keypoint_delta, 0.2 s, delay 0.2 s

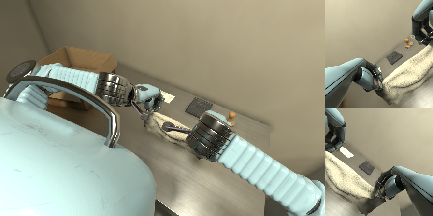R 172 407 317, 0 100 -1, 50 1 87, 0, tips 16 82 125, 24 98 126, 7 99 127, -11 96 123, -27 99 106. L -4 406 418, 0 100 -1, -51 0 -86, 1, tips 16 -82 124, 24 -100 127, 7 -101 127, -11 -98 122, -28 -101 106. Camera 1462, 6 68 73, 100 -9 0

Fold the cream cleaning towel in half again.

R520541532497500496502500503t500501500i499500500m500499500r500501500l500500500 L519541532502501504497501497t500498499i500501500m500500500r500500500l500500500
